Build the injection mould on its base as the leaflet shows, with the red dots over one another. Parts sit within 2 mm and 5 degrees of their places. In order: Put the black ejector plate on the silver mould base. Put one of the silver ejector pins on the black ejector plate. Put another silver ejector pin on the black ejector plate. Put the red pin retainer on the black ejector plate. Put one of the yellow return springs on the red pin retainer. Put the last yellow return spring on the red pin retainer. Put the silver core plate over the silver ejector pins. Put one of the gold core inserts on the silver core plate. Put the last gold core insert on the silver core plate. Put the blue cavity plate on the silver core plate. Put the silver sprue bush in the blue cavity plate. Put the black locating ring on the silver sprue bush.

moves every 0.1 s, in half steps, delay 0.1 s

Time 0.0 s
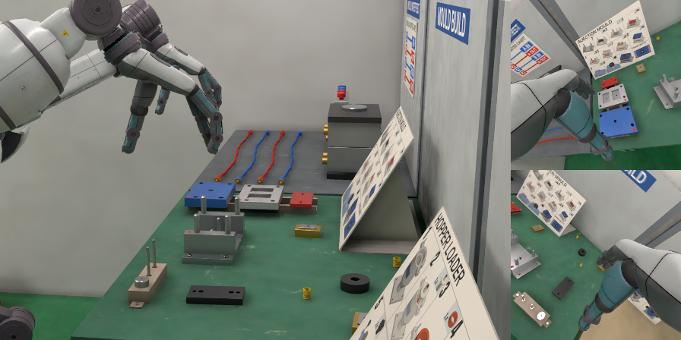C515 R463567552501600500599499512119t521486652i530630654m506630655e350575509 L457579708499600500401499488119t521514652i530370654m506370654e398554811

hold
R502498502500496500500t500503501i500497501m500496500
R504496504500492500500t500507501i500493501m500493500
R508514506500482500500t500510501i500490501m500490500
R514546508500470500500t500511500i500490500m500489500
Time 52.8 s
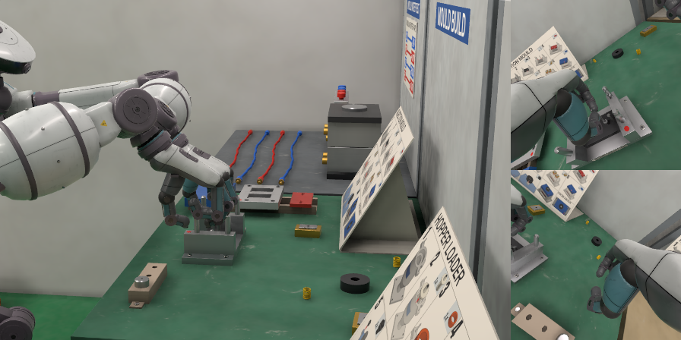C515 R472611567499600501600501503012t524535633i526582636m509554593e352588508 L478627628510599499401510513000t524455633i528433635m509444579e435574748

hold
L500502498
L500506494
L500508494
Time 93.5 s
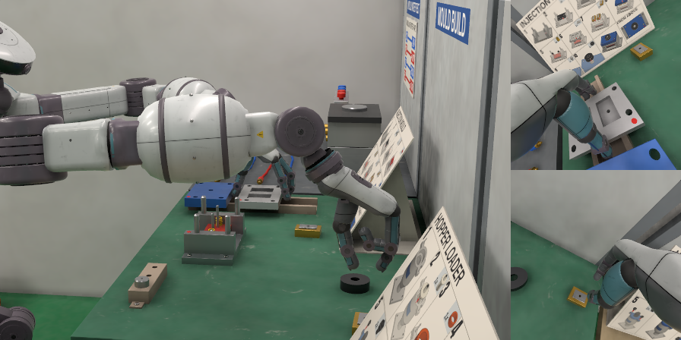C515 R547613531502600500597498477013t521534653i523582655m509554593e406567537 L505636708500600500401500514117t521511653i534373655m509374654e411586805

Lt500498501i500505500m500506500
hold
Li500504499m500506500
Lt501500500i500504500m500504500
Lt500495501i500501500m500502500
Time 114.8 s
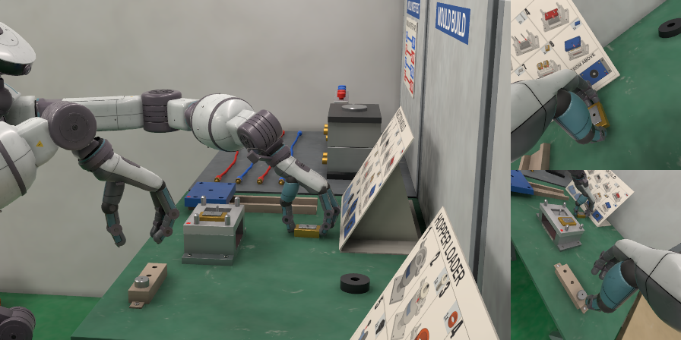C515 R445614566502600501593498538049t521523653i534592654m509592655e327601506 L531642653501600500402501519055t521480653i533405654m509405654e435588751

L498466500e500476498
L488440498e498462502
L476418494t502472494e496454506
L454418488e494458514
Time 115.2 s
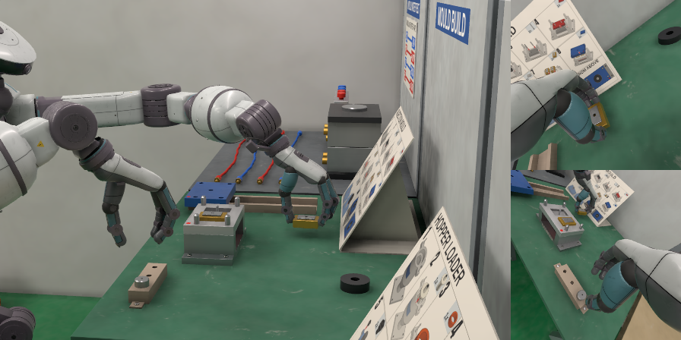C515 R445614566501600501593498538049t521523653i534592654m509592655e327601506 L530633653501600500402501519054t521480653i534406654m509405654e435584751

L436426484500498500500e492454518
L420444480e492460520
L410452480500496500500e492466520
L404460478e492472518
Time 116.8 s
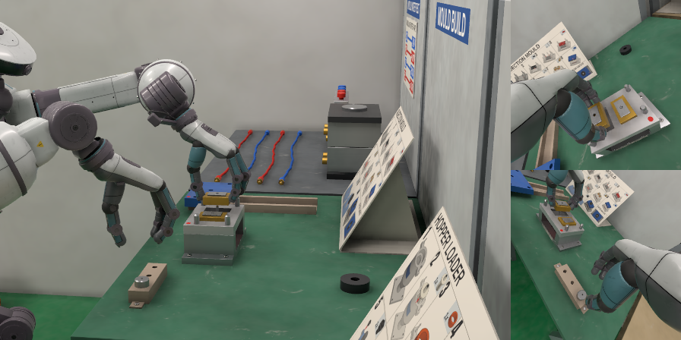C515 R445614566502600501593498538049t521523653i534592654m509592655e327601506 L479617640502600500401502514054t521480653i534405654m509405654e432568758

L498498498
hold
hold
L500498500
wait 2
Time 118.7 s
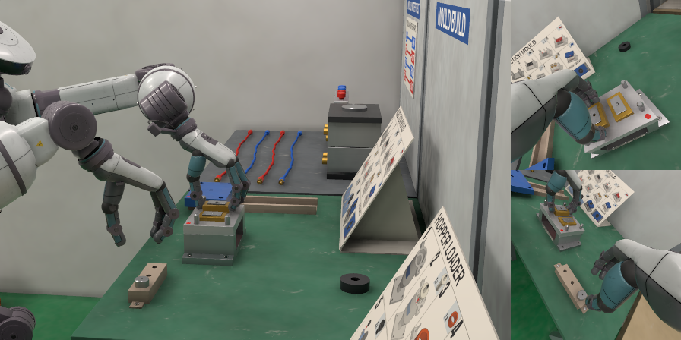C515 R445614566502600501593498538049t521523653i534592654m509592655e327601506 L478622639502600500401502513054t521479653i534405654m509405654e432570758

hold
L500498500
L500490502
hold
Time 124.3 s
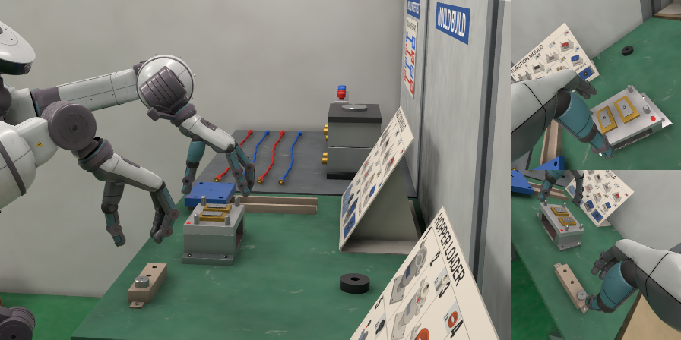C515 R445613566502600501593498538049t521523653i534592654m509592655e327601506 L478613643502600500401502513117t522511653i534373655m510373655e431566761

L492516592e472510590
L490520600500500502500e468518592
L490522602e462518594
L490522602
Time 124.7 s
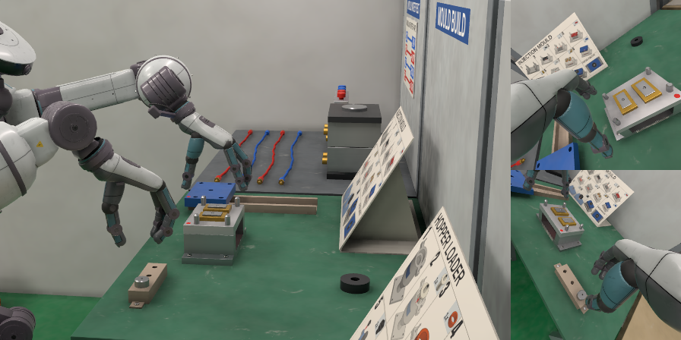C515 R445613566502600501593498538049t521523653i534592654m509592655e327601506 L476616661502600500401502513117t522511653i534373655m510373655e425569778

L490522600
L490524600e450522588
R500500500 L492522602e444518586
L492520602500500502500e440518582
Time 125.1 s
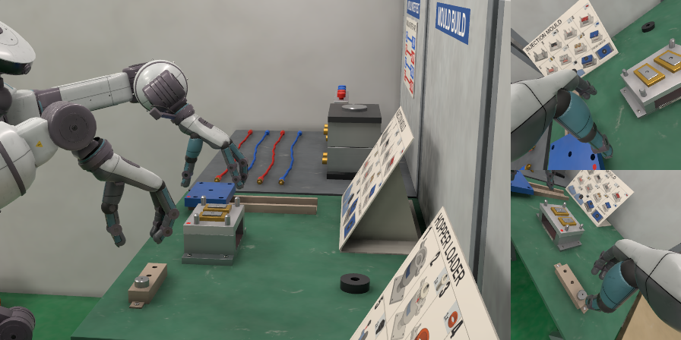C515 R445614566502600501593498538049t521523653i534592654m509592655e326601506 L474621682502600500401502513117t522511653i534373655m510373655e415574798

L490520600e436518580
L490520594e436518574
L492518580500500502500e444516560
L494518558
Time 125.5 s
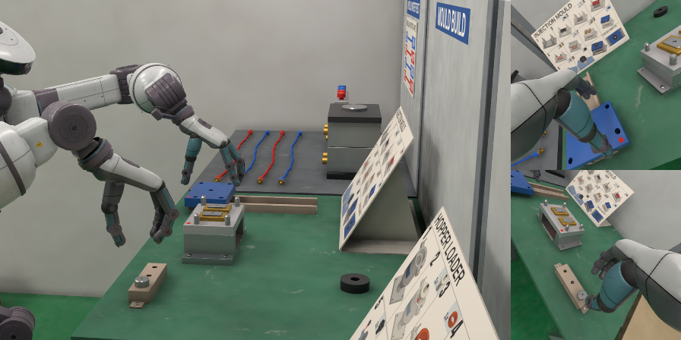C515 R445613566502600501593498538049t521523653i534592654m509592655e326601506 L472625703501600500401501513117t522511653i534373655m509373655e402578815

L498522534502500502500
L500518514
L500512504
hold
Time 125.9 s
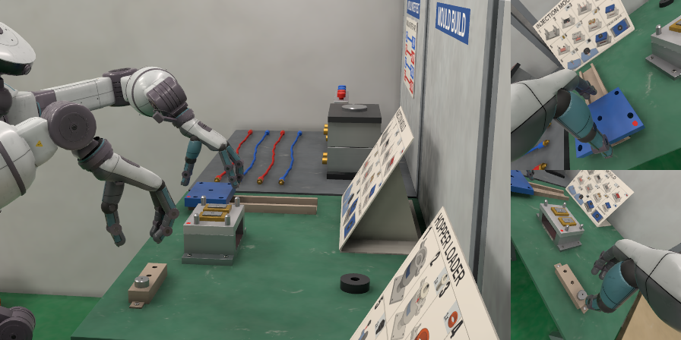C515 R445613566502600501593498538049t521523653i534592654m509592655e327601506 L471629712500600500401500513117t522511653i534373655m509373655e396581821

hold
hold
L500512500
L500524500
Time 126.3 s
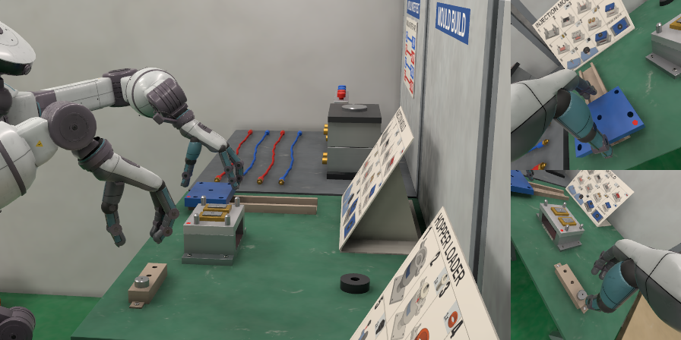C515 R445613566502600501593498538049t521523653i534592654m509592655e327601506 L471630712500600500401500513117t522511653i534373655m509373655e396581821

L500528500
L500524500
L500516500
hold
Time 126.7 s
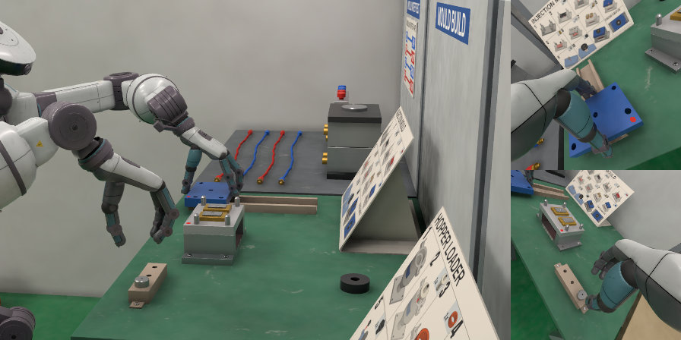C515 R445613566502600501593498538049t521523653i534592654m509592655e327601506 L470636712500600500401500513117t522511653i534373655m509373655e396584821

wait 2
Lt500495501i500502500m500503500
Lt500494501i500506500m500506500
Li500509500m500509500
Lt500501500i500504500m500504500
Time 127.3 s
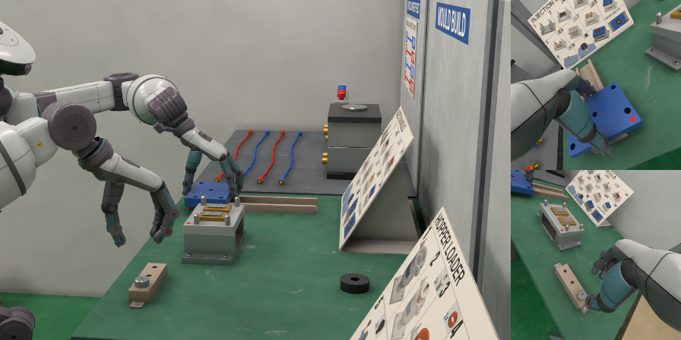C515 R445613566502600501593498538049t521523653i534592654m509592655e327601506 L471636712500600500401500513111t522507654i534376655m509376655e396584821

Lt500496501i500501501m500501500
Lt500481503i499506502m499506500
Lt501468503i499513502m499513500
Lt501466502i499517502m499516500
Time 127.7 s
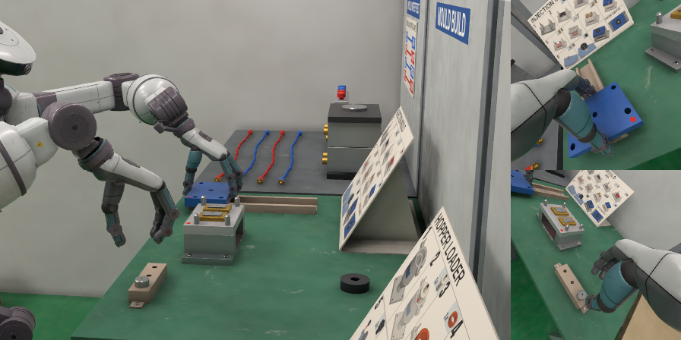C515 R445613566502600501593498538049t521523653i534592654m509592655e327601506 L471636712500600500401500513107t522506654i534378655m509378655e396584821

L500492500
L500478500e498480500
L502452498
L500424496
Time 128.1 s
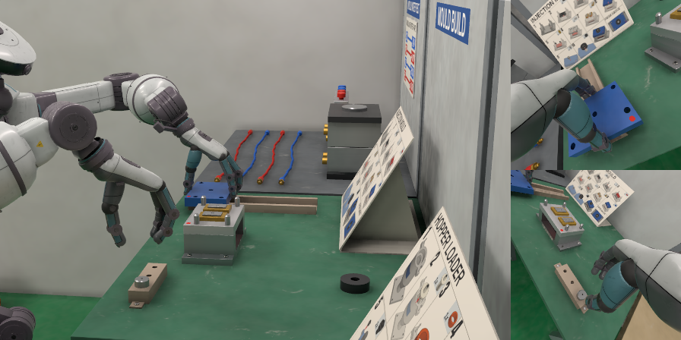C515 R445614566501600501593498538049t521523653i534592654m509592655e327601506 L471635712500600500401500513104t522504654i534379655m509379655e396583821

L498410484
L500412468e522456474
L504430444e538454456
L506454422e552464440
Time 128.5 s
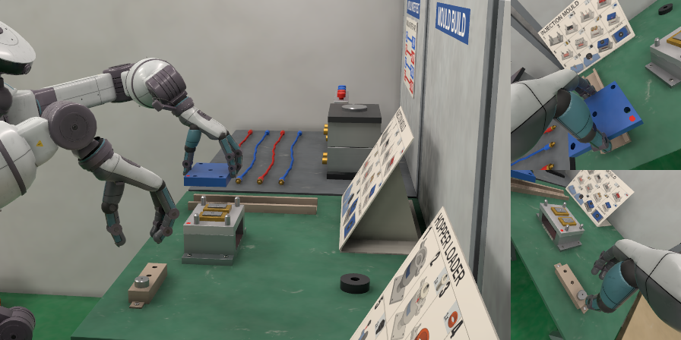C515 R445613566502600501593498538049t521523653i534592654m509592655e327601506 L471619709501600500401501513104t522503654i534379655m509379655e398575818

L508470404e562472426
L508482398e564478418
L506490396e562484414
L506490396e556484414
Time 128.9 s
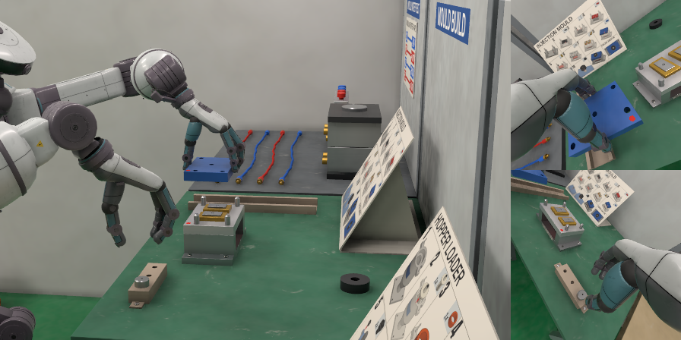C515 R445614566501600501593498538049t521523653i534592654m509592655e327601506 L473613690500600500401500513104t522503654i534379655m509379655e410570804

L506492396e552482410
L506490394e548484408
L506492396t499469501e544490408
L508490396e538488408
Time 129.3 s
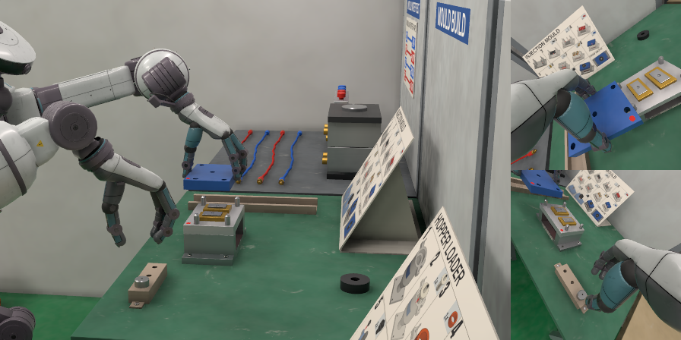C515 R445614566501600501593498538049t521523653i534592654m509592655e327601506 L474612668500600500401500513104t522503654i534379655m509379655e422566784

L508490396e534488404
L506490396e530490402
L504492406e524494410
L504492420e516492426
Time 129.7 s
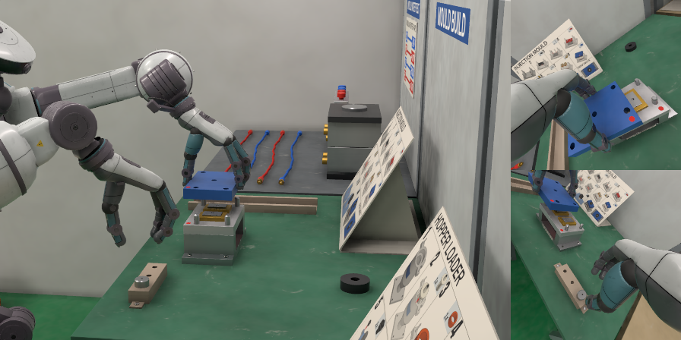C515 R445614566501600501593498538049t521523653i534592654m509592655e327601506 L476612646500600501401500513104t521503654i534379655m509379655e429564763

L504498444e510496448
L502508470e506504474
L500510490e502504494
Le500500500
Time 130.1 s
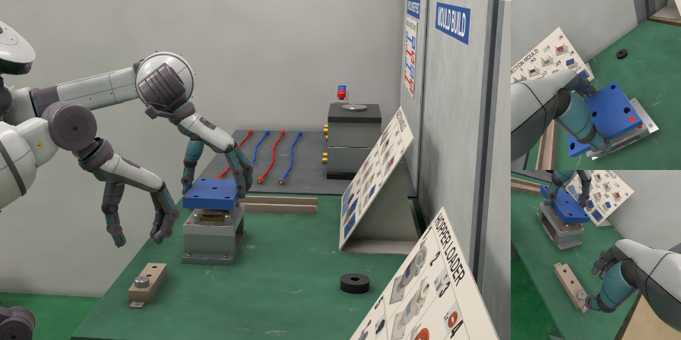C515 R445614566501600501593498538049t521523653i534592654m509592655e327601506 L478613633500600501401500513104t521503654i534379655m509379655e432564751

L498494500
hold
hold
hold
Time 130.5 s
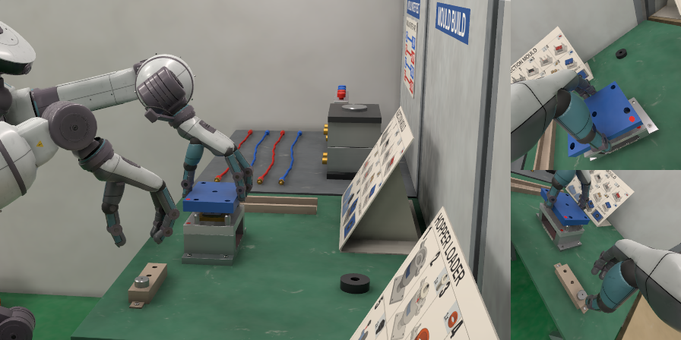C515 R445614566502600501593498538049t521523653i534592654m509592655e327601506 L477614633500600500401500513104t521503654i534379655m509379655e432565751

L500500500
L498506498t501469502m500517500
L498508498
L498508500
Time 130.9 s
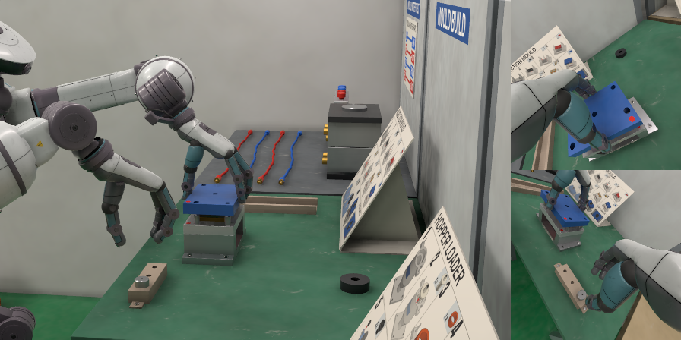C515 R445614566502600501593498538049t521523653i534592654m509592655e326601506 L477615633500600500401500513104t521503654i534379655m509379655e433565751

L498512500
L498518500
L500518500
L500512500e500502502
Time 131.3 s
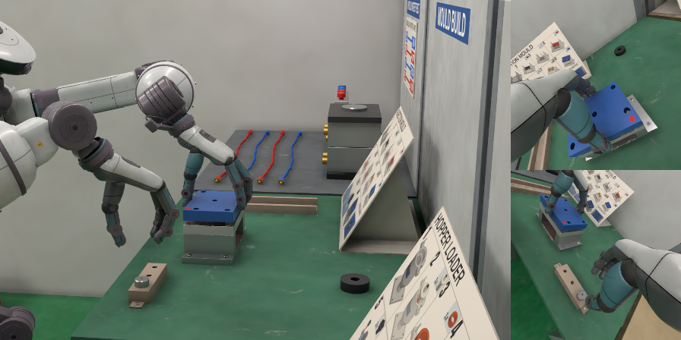C515 R445614566502600501593498538049t521523653i534592654m509592655e327601506 L477620633500600500401500513104t521504654i534379655m509379655e433568751

Le500498498
hold
hold
hold
R498504500t500503500i500498501m500496500 L498500500t501484502i499508501m500508500
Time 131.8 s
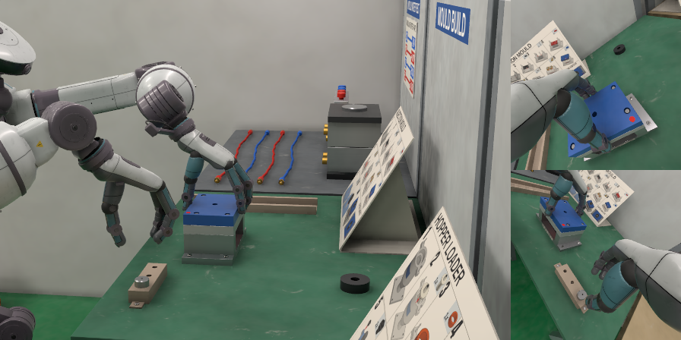C515 R445614566502600501593498538049t521523653i534592654m509592655e327601506 L478621633501600500401501513104t521504654i534379655m509379655e433568751

R498516500t500505500i500496501m500495500 Lt499500500i500501500m500500501
R498546498500500498500i500496500 Lt500501500i500499500m500499500
R498570498i500498499
R498568498t501511498i499495499m500495499 Lt500500501i500500501m500500499
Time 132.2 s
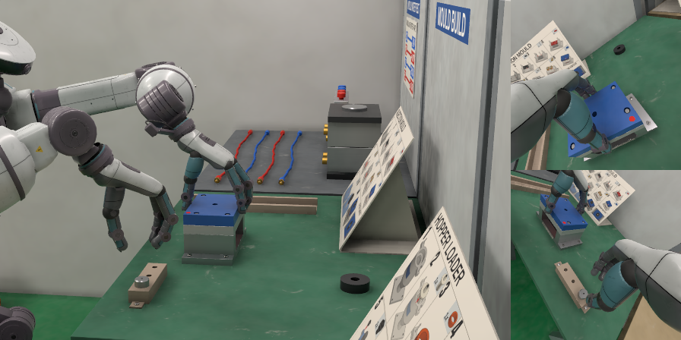C515 R445618566502600501593498538041t521527653i534589655m509588655e325602507 L477621633501600500401501513108t521506654i534377655m509377655e433569751

R498548500t500501500i500499500m500499500 L500498500t500501500i500500501m500499500
R498524500t500506499i500496500m500497499 L500482500t500502499i500498500m500498500
R500508500t499495501i500501501m500502501 L500464502t500502500m500497501
Rm500502500 L500460514m500498500e492472514
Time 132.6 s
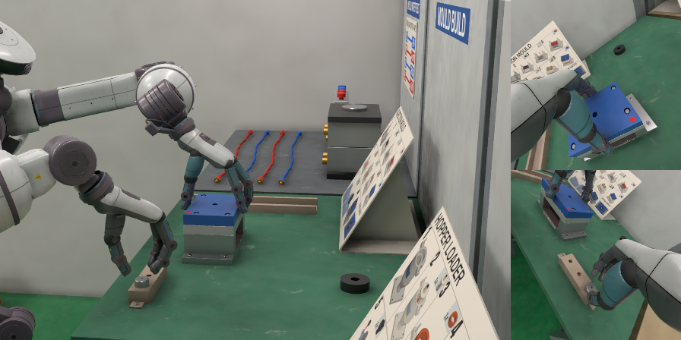C515 R445629566502600501593497538033t522532653i534586654m509585654e321604507 L477620633500600500401500513111t521507654i534375655m509376655e433568751

Ri500502500e498494500 L502468532500502500500t500502500i500499500m500498500e492480528
L504480558500504500500t500502500i500499500e486492558
L508486584500506500500e480502584
L508490600500508500500e474506598
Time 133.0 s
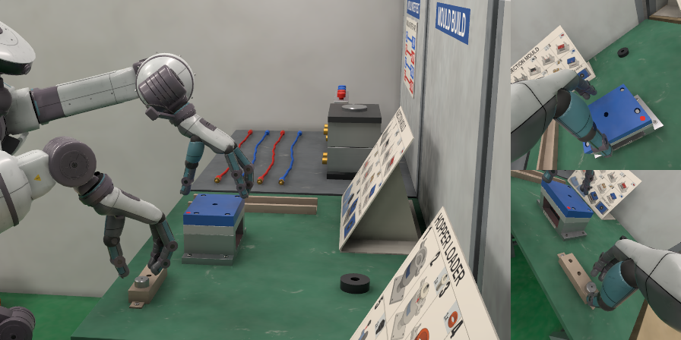C515 R445629565502600501593497538038t521529653i533587655m509587654e320604507 L478613639501600500401501515116t521510653i534373655m509373655e431564757

L508488606500508502500e468510604
L508488606500508502500e464512600
R500498500 L508486606500508500500t501501500e458508598
L506488608500508500500e454512596
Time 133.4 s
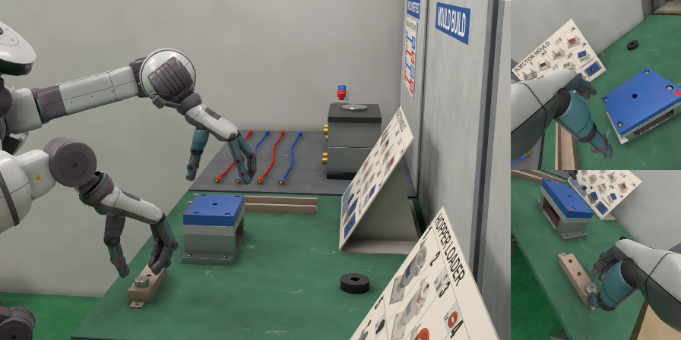C515 R445629566503600501593497538038t521529653i534587654m509587654e321604507 L479610661501600500402501520117t521510653i534373655m509373655e424566778

L506488608500508502500e450510592
L508490606500508502500e448510586
L508490604500508502500e448512578
L508490592500506502500e452514568
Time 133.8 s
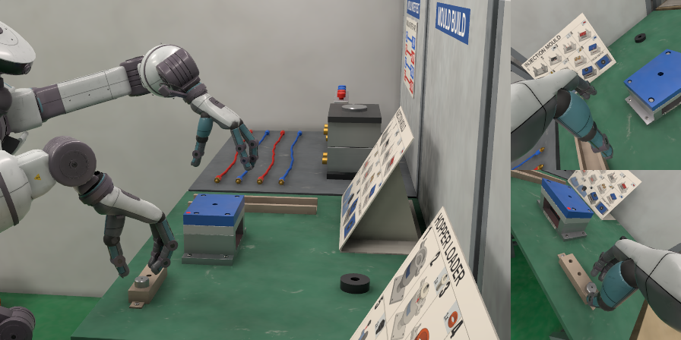C515 R445629566503600501593497538038t521529653i534587654m509587654e321604507 L480608684501600500404501526118t522511653i534373655m509373655e414568798

L506492574500504500500e460510552
L504504546
L502514524502502500500
L502512508
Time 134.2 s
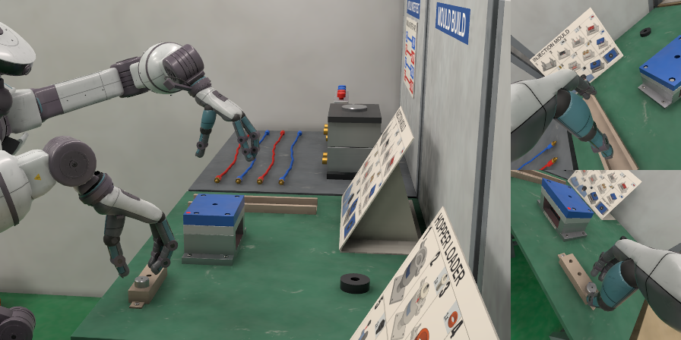C515 R445629566503600501593497538038t521529653i534587654m509587654e321604507 L481607699501600499405501530118t522511653i534373655m509373655e405571810

hold
hold
hold
R500512502
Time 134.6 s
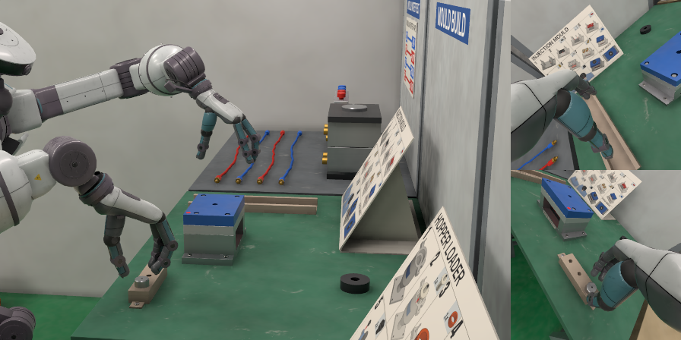C515 R445629566502600501593497538038t521529653i534587654m509587654e321604507 L482609700501600500405501531118t522511653i534373655m509373655e405572811

R502522502
R502526500
R500524500
R500514500
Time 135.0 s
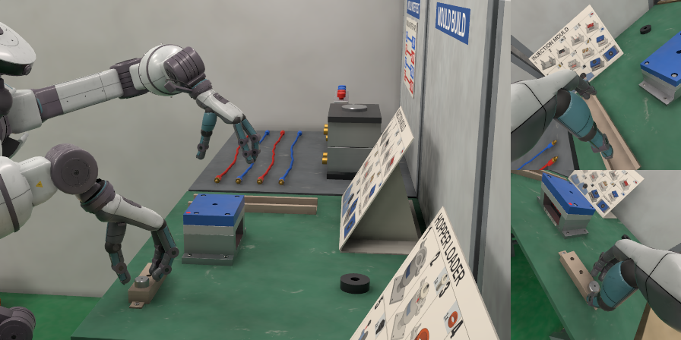C515 R445633566502600501593498538038t521529653i534587654m509587654e320604507 L482609700501600500405501530118t522511653i534373655m509373655e405572811

R500504500
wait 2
Rt500505500i500497500m500497500
Rt500506500i500496500m500496500
Rt500506500i500496500m500496500
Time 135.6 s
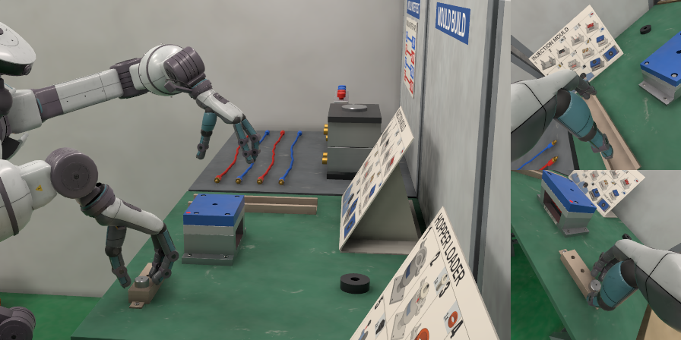C515 R445634566502600501593497538035t521531653i534586654m509586654e320605507 L482609700501600500405501530118t522511653i534373655m509373655e405572811

Rt500505500i500496500m500496500
Rt500504500i500496500m500496500
Rt500504500i500496500m500496500
Rt500501500i500496500m500496500
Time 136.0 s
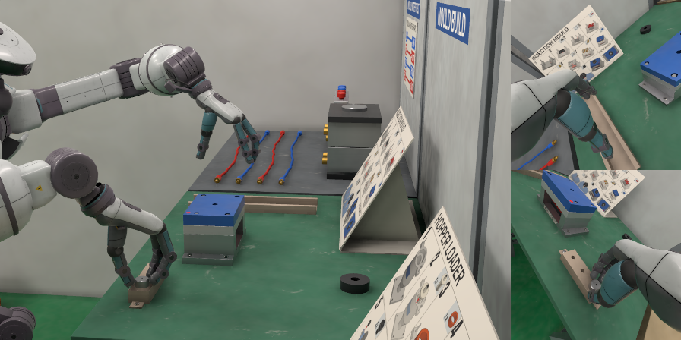C515 R445634566502600501593497538024t521536653i534581654m509581654e320605507 L482609700501600500405501530118t522511653i534373655m509373655e405572811

Rt500499500i500496500m500501500
Ri500495500m500501500
Ri500498500
Rt501511498i499497499m500495499
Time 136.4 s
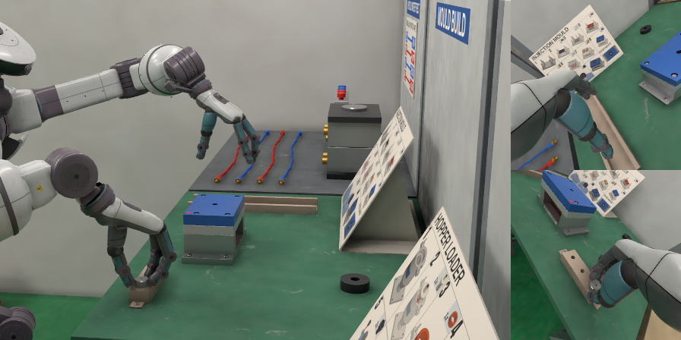C515 R445634566502600501593497538023t521535654i534577655m509581654e320605507 L482609700501600500405501530118t522511653i534373655m509373655e405572811

Rt502518495i499495498m500492497
R500494500t501514496i499496498m500494498
R500482500t501514496i499494498m499493498
R500472500t501516495i499492497m499491497
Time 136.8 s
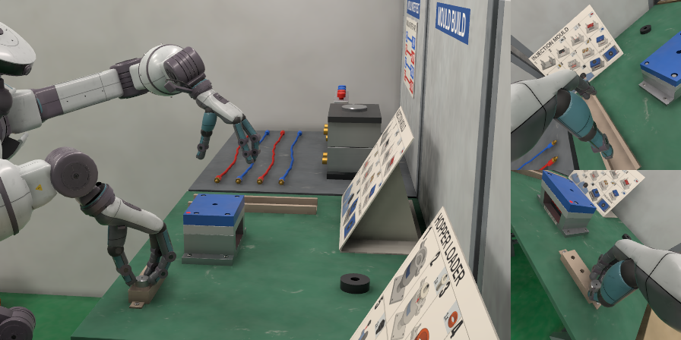C515 R445633566502600501593497538019t522539653i534577654m509580654e320605507 L482609700501600500405501530118t522511653i534373655m509373655e405572811

R500468500t501517495
R502466504t501518494i499491497m500490496
R506464512500502500500t501521493i498490497m500489495
R514464528500504500500t501523492i498489497m500487495e532478496
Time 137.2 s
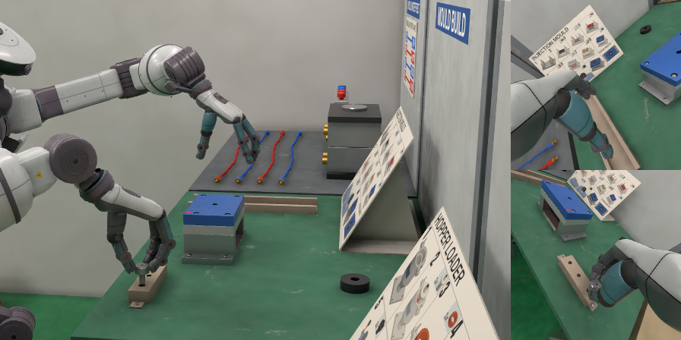C515 R445627566503600501593497537018t522540653i534576654m509579654e322604507 L482609700501600500405501530118t522511653i534373655m509373655e405572811

R526466550498506500500t502524492e552466494
R534466572498508500500e574458496
R540466584500508500500i498489496e586456500
R544462588500508500500
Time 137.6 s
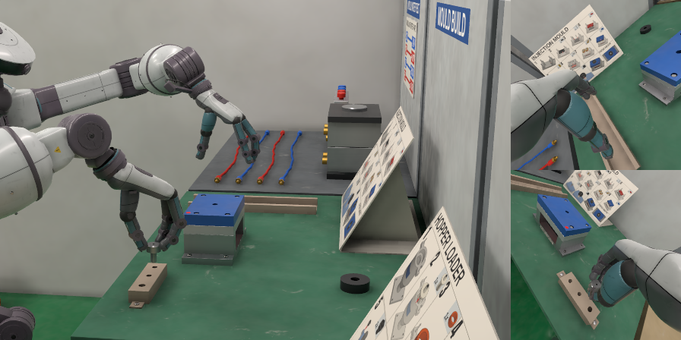C515 R451619578502600500594498533017t522540653i534576654m509579654e332598506 L482609700501600500405500530118t522511653i534373655m509373655e405572811

R542462588500510500500
R542464588500510498500
R542462588500510498500
R542462588500510500500
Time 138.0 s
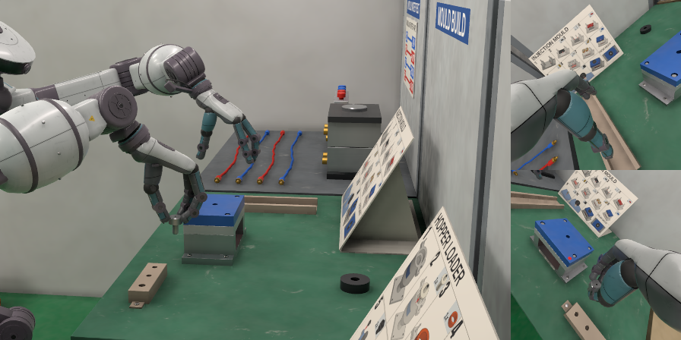C515 R460612597502600500596498526017t522540653i534576654m509579654e353587508 L482609700501600500405500530118t522511653i534373655m509373655e405572811

R542462590500510500500e602446534
R542462590500510498500
R544464590500510498500
R542466584500508498500
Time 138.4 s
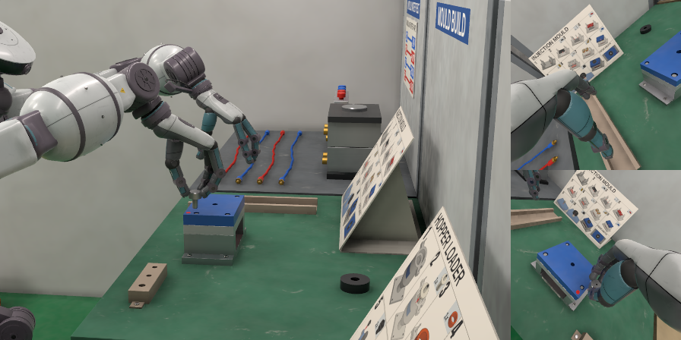C515 R469603616502600500598498519017t522540653i534576654m509579654e375575516 L482609700501600500405500530118t522511653i534373655m509373655e405572811

R536476578500508500500
R530494562500506500500e562470542
R520520546500504498500e544494528
R512538526500504498500t501524491m499487494
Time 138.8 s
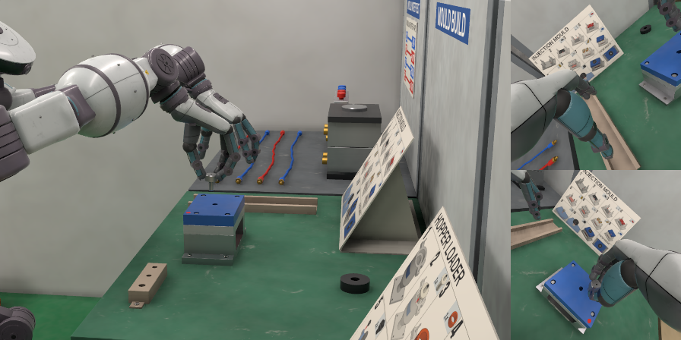C515 R476600631502600500599498514017t522540653i534576654m509579654e391564526 L482609701501600500405500530118t522511653i534373655m509373655e405572811

R504540510
R500528502
R500512500 L498500500
hold
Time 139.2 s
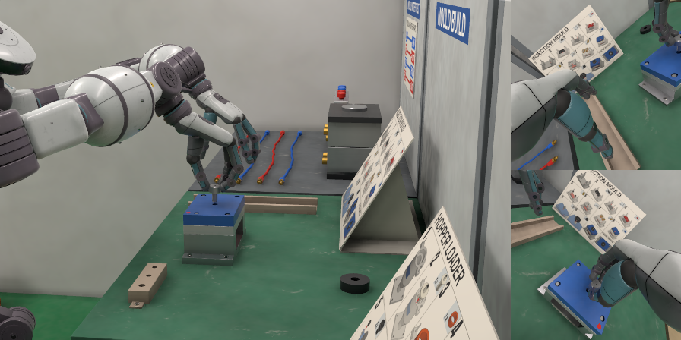C515 R477607633503600500599497512017t522540653i534576654m508579654e395565528 L482609700501600500405500530118t522511653i534373655m509373655e405572811

R500500500
hold
R498502500500500498500
R496502500500500494500
R496504500500500492500
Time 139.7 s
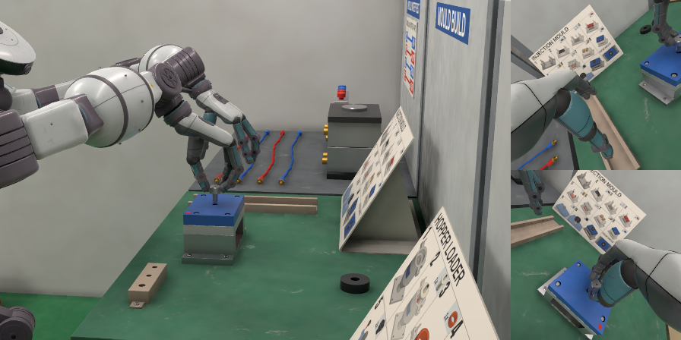C515 R477608633503600500599497512017t522540653i534576654m508579654e395566528 L482609700501600500405501530118t522511653i534373655m509373655e405572811

R498506500t500523492
R500508500
R500510500
R500508500
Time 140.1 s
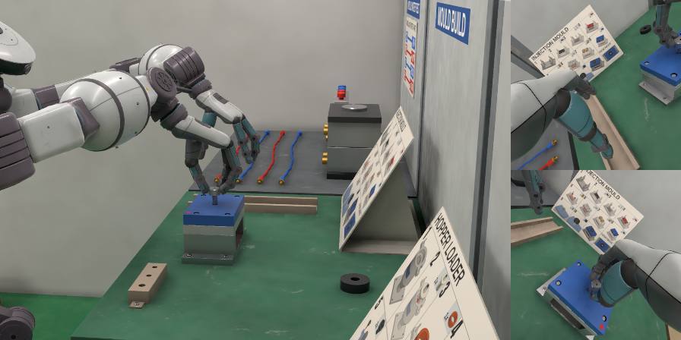C515 R477609633507600500599493512017t522540653i534576654m508579654e394567527 L482609700501600500405501530118t522511653i534373655m509373655e405572811

hold
hold
hold
R500512500
R500524500
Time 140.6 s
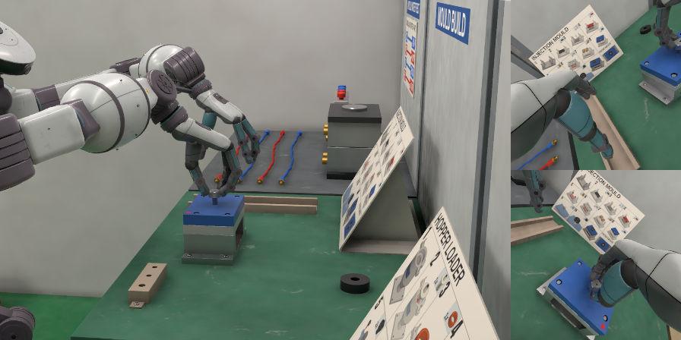C515 R477610633507600500599493512017t522540653i534576654m508579654e394567527 L482609700501600500405501530118t522511653i534373655m509373655e405572811

R500526500
R500518500
hold
hold
